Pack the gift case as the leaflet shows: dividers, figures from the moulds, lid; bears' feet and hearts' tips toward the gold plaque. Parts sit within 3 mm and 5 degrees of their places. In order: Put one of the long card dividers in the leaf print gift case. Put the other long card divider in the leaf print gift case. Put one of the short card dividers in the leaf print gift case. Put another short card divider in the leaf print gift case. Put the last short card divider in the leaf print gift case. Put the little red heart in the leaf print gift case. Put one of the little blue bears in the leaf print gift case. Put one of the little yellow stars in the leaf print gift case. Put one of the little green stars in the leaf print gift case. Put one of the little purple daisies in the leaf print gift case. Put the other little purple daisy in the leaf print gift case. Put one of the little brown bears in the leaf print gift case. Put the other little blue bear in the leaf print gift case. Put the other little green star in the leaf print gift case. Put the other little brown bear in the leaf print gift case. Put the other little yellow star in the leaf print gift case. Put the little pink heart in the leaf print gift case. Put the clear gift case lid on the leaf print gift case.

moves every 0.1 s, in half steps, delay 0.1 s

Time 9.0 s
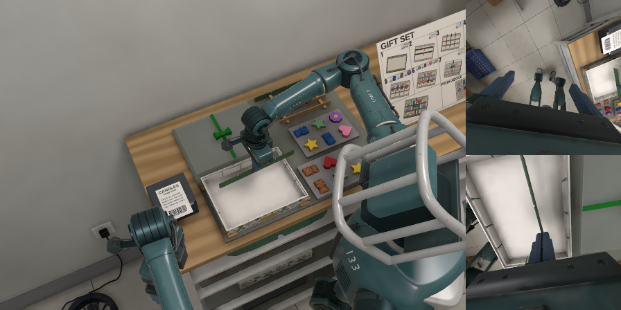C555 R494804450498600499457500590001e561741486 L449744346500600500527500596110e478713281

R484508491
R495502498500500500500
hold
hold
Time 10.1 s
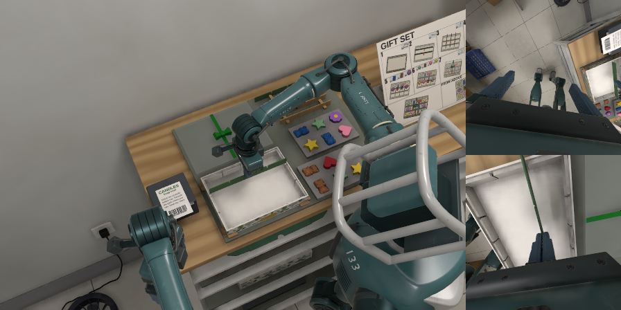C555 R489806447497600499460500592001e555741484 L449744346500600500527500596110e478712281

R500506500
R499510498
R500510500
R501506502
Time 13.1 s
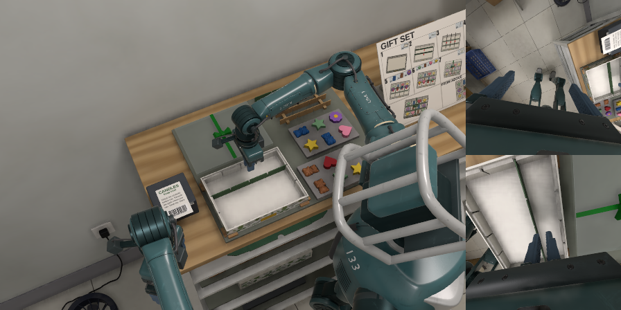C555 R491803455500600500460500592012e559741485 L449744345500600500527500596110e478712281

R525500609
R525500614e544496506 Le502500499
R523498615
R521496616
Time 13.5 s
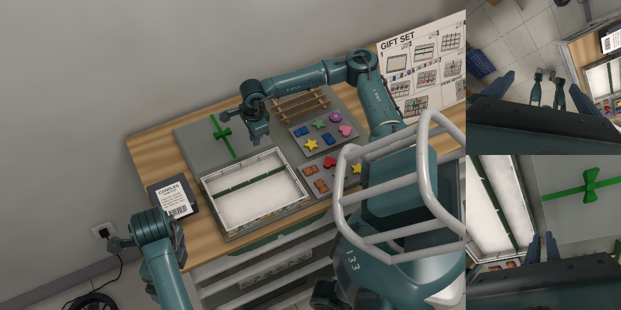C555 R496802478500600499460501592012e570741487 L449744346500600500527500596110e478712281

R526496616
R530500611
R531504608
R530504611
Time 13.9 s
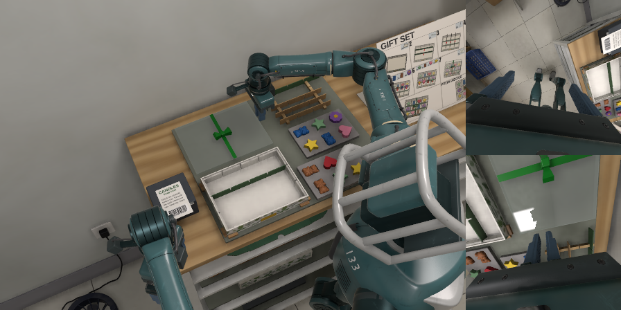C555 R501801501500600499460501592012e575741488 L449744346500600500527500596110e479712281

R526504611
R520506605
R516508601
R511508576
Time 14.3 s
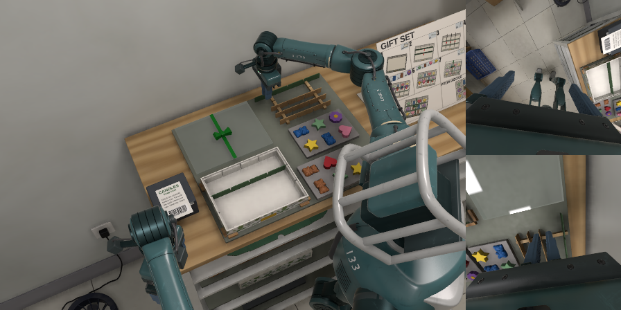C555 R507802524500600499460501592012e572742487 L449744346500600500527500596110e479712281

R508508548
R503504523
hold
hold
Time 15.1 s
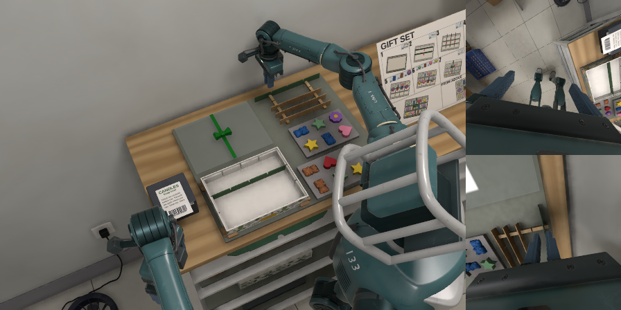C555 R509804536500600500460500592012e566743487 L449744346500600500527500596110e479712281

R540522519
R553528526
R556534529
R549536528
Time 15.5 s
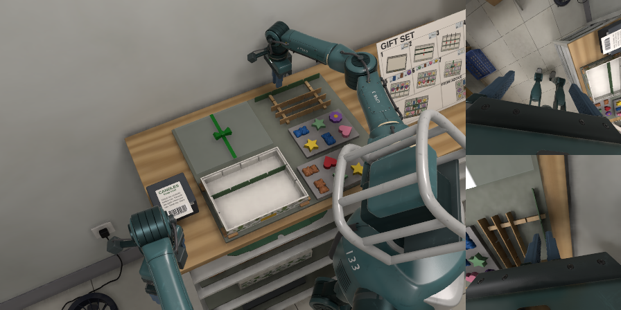C555 R518809540500600500460500592012e570744487 L449744346500600500527500596110e479712281

R536536519
R524532510
R513522502
R505510502500500500488
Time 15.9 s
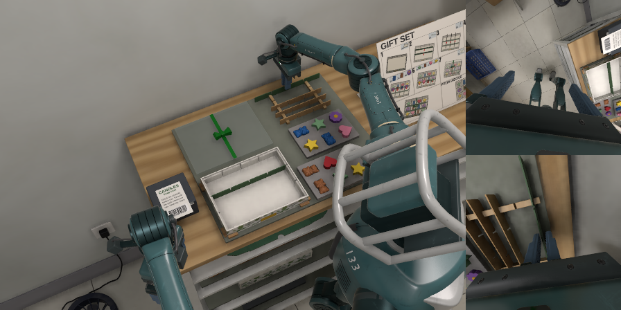C555 R525816544500600500460500592012e572747487 L449744346500600500527500596110e479712281

hold
hold
R499498503
R499496503
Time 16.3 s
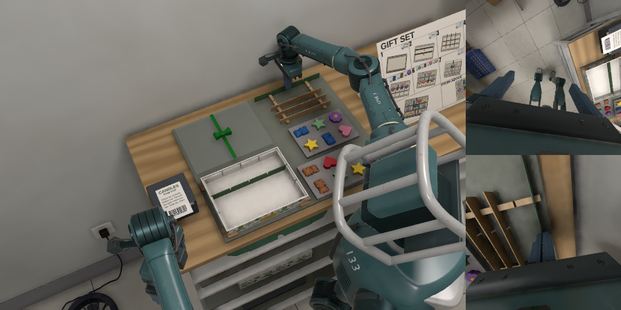C555 R525816544500600499460501592001e572747487 L449744345500600500527500596110e479712281

R499480503
R499458498
R496434493e522474502
R492426481e526472502
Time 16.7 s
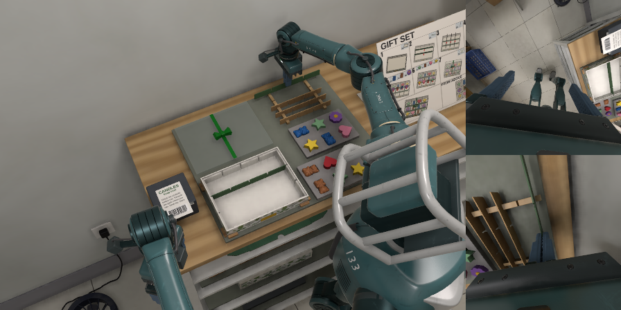C555 R525811543500600499460501592001e574746487 L449744346500600500527500596110e479712281

R485448451
R476478418
R473494394
R471496384
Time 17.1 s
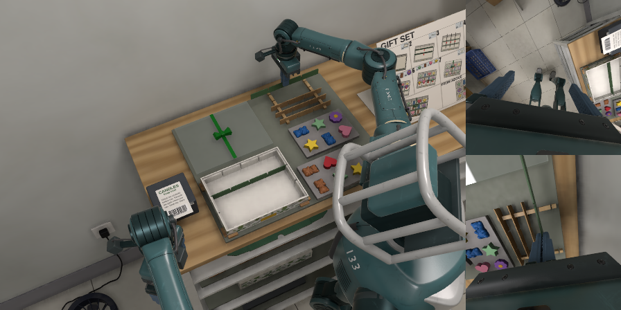C555 R522802531500600500460500592001e581742488 L449744346500600500527500596110e478712280

R470502382498500501500
R469508383
R468508386498500501500
R468504386
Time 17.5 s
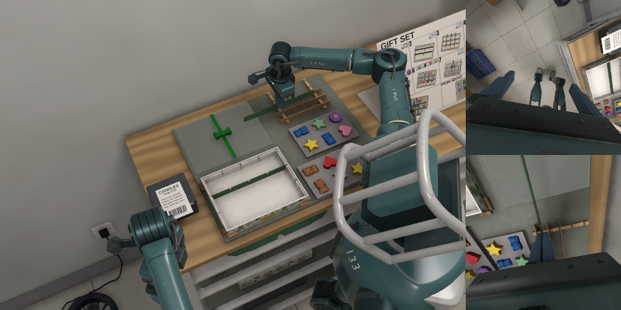C555 R515802507499600500460499592001e588742487 L449744346500600500527500596110e478712280

R469502387
R471502384498500501500
R472500385
R473500387496500502500e462494502 Le501500502
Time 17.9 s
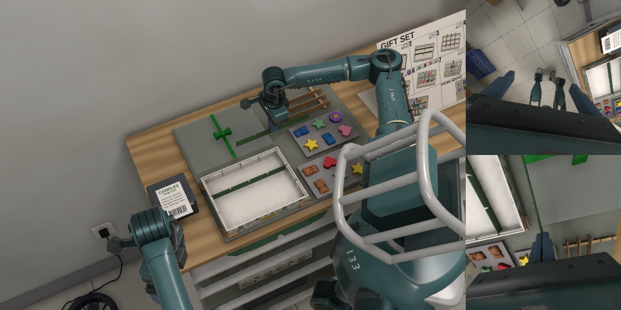C555 R509803483499600500460499592001e585743487 L449744346500600500527500596110e478712280

R472498390e454490500
R470496389
R469498387
R467504388
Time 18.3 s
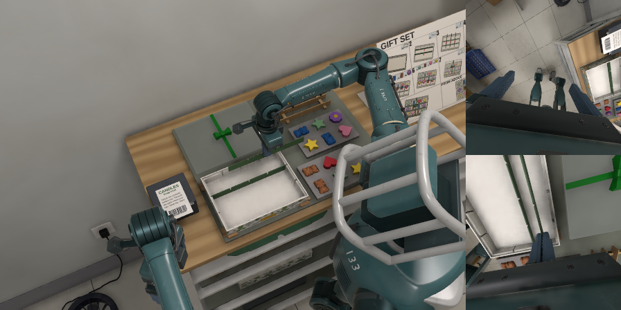C555 R503802460498600499460500592001e576741488 L449744346500600500527500596110e479712281

R466510391
R469516396498500501500e414498480
R480518420
R491514450
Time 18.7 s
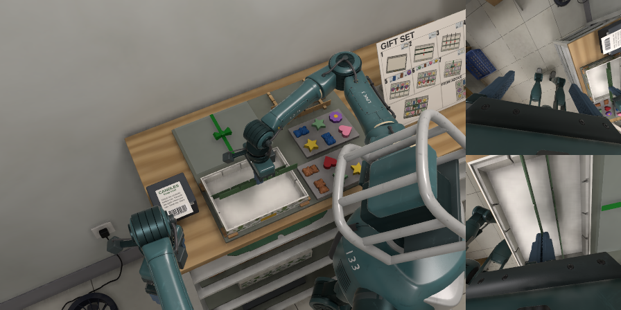C555 R496804438498600499460500592001e558741485 L449744346500600500527500596110e479712281

R498508476
hold
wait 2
R500502500
hold
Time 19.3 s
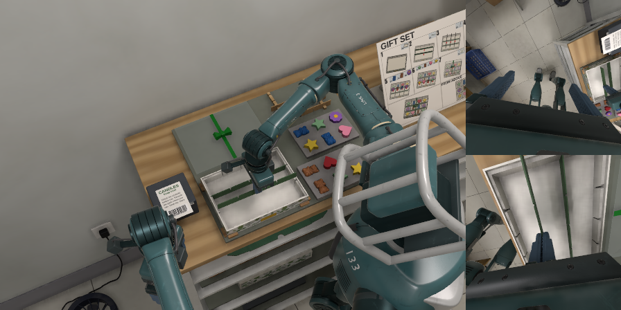C555 R496806433498600499460500592001e553741483 L449744346500600500527500596110e479712281

R500500500
hold
R500500500
R499510498
R500518496
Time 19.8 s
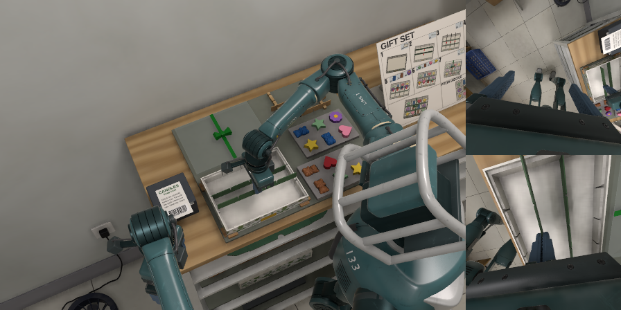C555 R496806433497600499460500592001e553742483 L449744346500600500527500596110e479712281

R500516496
R502508499
R501506502502500499500
R500508500503500496500
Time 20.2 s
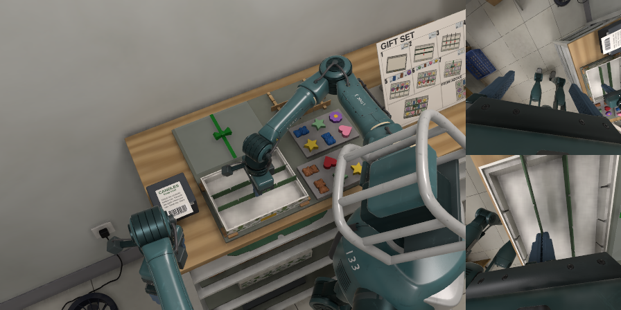C555 R496809433498600499460500592001e552743483 L449744346500600500527500596110e479712281

R499512498503500496500
R499518498
R500524500
R503526501
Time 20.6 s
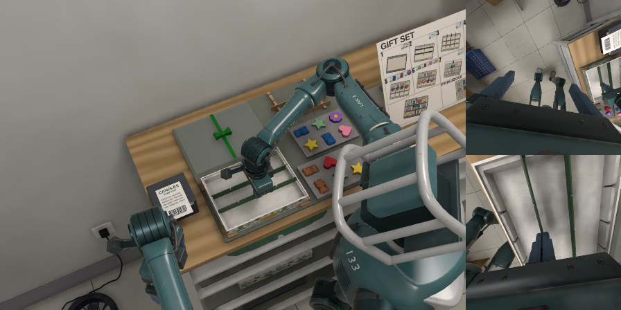C555 R496813433500600500460500592001e550744482 L449744346500600500527500596110e479712281

R500522500
R500516500
hold
R500506500
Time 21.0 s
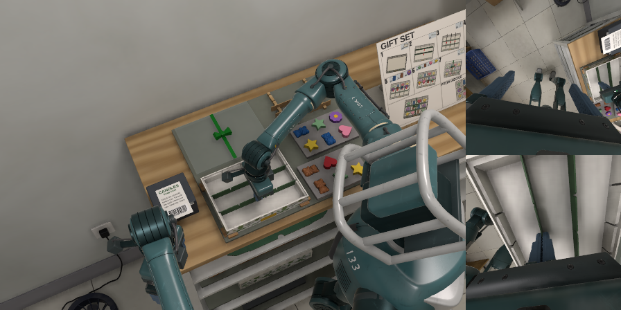C555 R496815433499600500460500592001e550745482 L449744345500600500527500596110e479712281

hold
hold
R500506500499500498514
R500506500499500498511
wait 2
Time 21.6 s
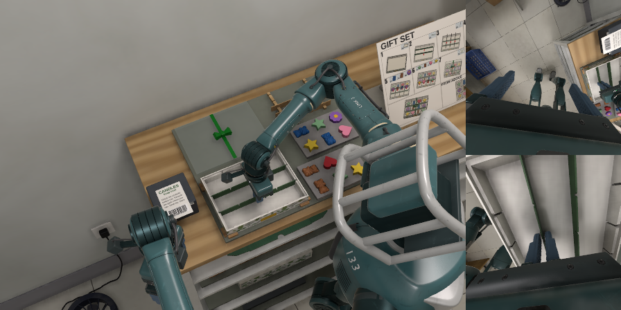C555 R496816433500600500460500592012e550746482 L449744346500600500527500596110e479712281

R500494500
R500484500
R498470501
R497458499
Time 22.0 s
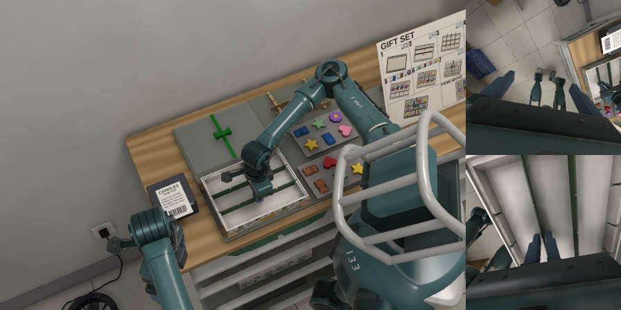C555 R496815433500600500460500592012e550745482 L449744346500600500527500596110e479712281

R501452506
R509452518
R520460541
R530476572e570490519
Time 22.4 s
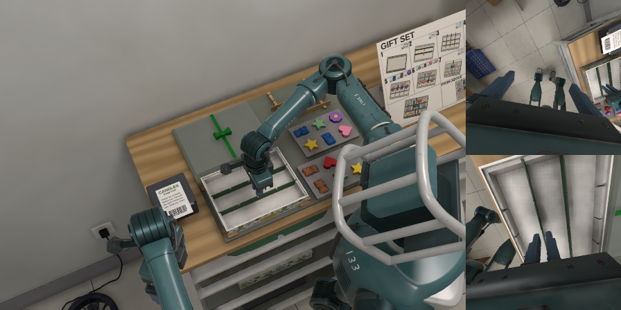C555 R496806434500600500460500592012e553742483 L449744345500600500527500596110e479712281

R537492594500500500500e588494521
R542498598
R543500597
R542498600
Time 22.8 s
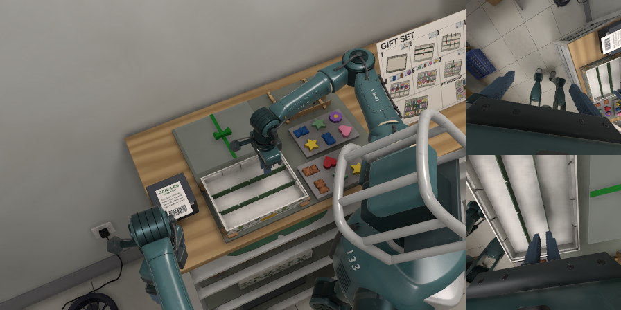C555 R504802451500600499460500592012e569741487 L449744346500600500527500596110e479712281

R542498600
R545498601
R546498598
R544500599
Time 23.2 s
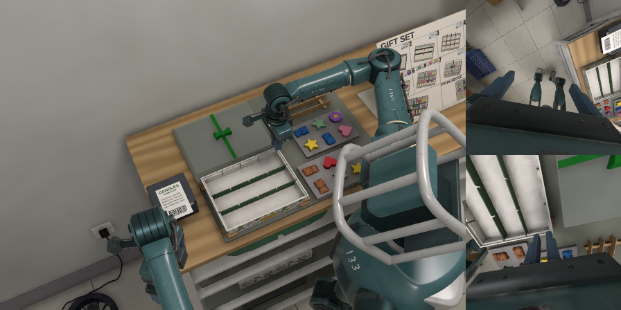C555 R513802472500600499460500592012e586742487 L449744346500600500527500596110e479712281

R542500600
R542502598
R541504596
R542506595
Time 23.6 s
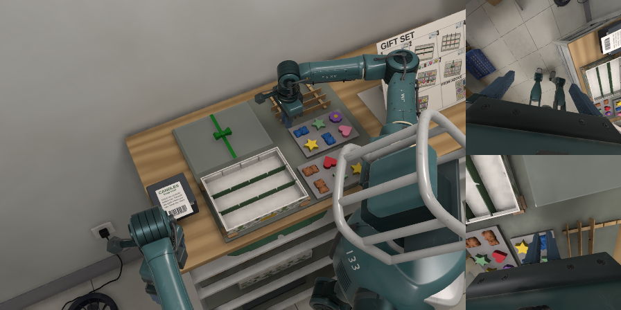C555 R522802493500600499460501592012e597743486 L449744346500600500527500596110e479712281

R535508577
R526510552
R515510528
hold
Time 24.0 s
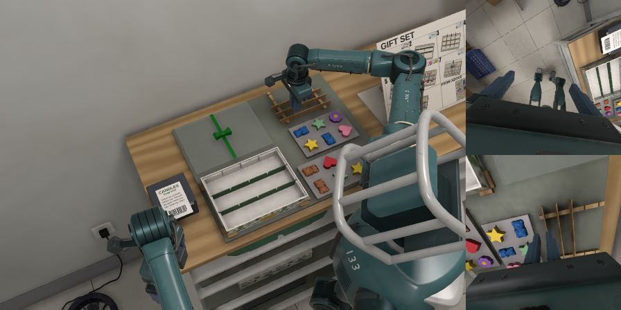C555 R529804509500600499460501592012e600743485 L449744346500600500527500596110e479712281

hold
hold
hold
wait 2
R507508505
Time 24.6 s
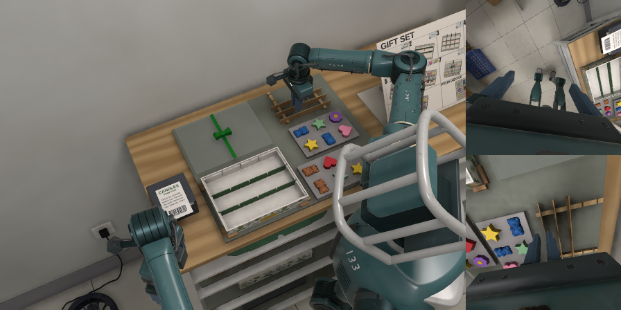C555 R530804510500600500460500592012e600743485 L449744346500600500527500596110e479712281

R516518509
R529536516e517506493
R536548519e519508492
R531548515e512504493
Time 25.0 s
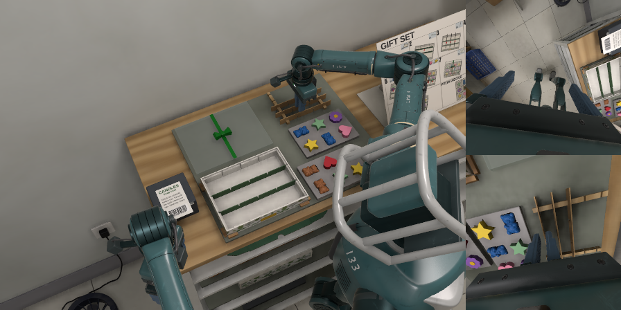C555 R534810512500600500460500592012e602743484 L449744345500600500527500596110e479712281

R519538510e507500496
R509526504500498500500e501500497
R504514503500498500488e499500498
Re499500498
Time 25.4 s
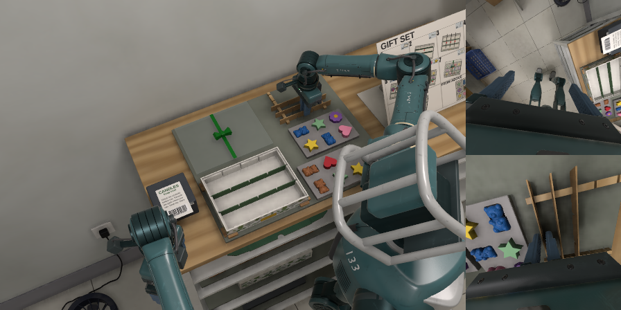C555 R538817514500600500459500591012e604744483 L449744346500600500527500596110e479712281

R498498501
R498496501
R498494501
R498480501
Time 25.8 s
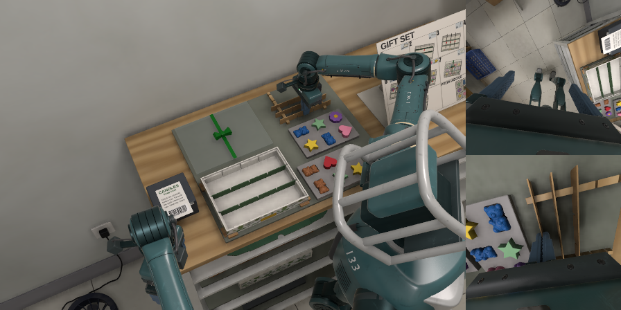C555 R538817514500600499459501591001e604744483 L449744346500600500527500596110e479712281

R496460502
R494438497502502499500
R489426483500508500500
R472444461500522500500
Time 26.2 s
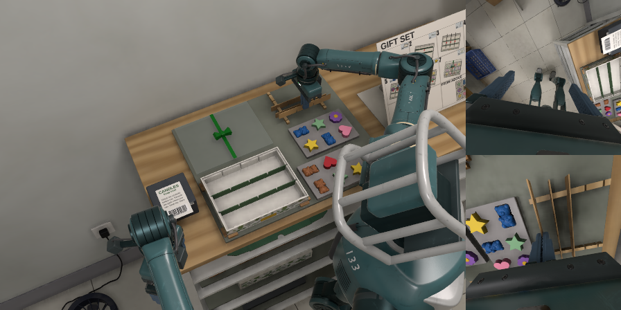C555 R537807514500600500461500592001e605744483 L449744346500600500527500596110e479712281

R456472440500536500500
R440494419502548499500
R434500406503554501500
R433504402501558502500
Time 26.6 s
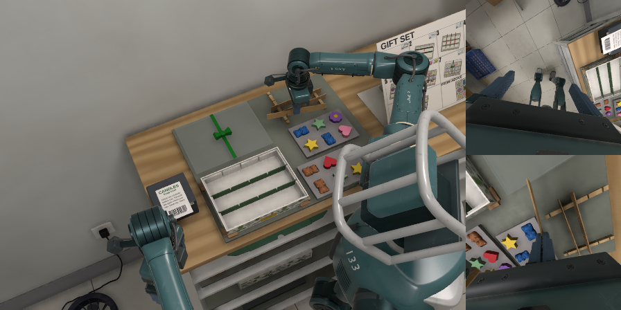C555 R527802500500600501487499599001e602743484 L449744346500600500527500596110e479712281

R434504404499558503500
R432504407498558501500
R431502410500558500500e423490510 Le500498500
R433500409501558502500
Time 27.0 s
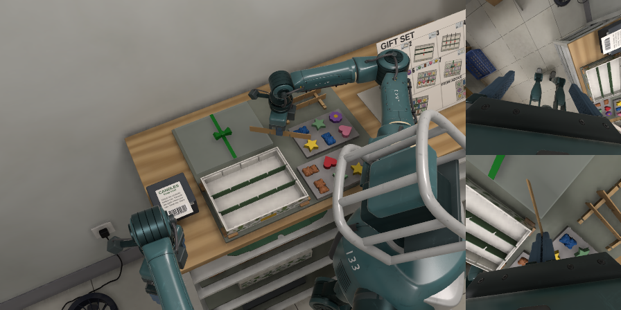C555 R513802480500600501528499596001e590743487 L449744346500600500527500596110e479712281

R432496407502558504500
R435500408499558503500
R431500410499558503500
R430502408499558503500
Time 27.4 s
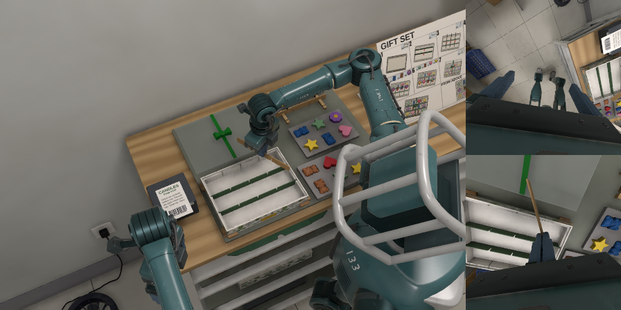C555 R499802461499600503565499576001e571741487 L449744346500600500527500596110e479712281

R431504406499558503500e397492474
R434510406499550503500
R440516414501538502500
R455520433500524500500
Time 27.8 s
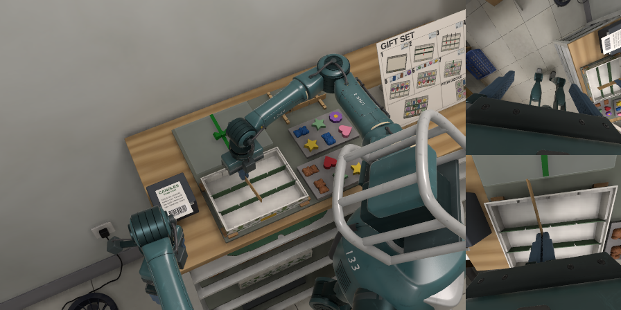C555 R484804441499600503588500547001e550740482 L449744346500600500527500596110e479712281

R468518458
R483510482
R494504494499500503500
hold
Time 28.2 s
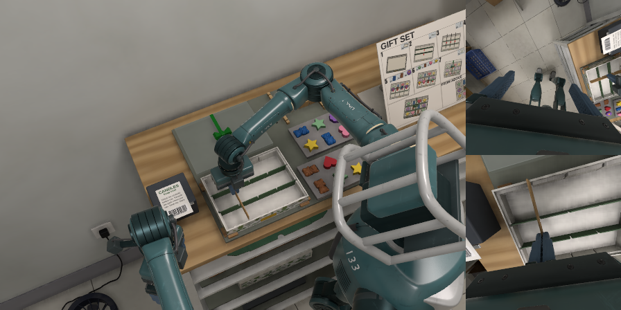C555 R479807433499600503592499540001e539742477 L449744346500600500527500596110e479712281

hold
hold
R499506503
R497512504
R498512501
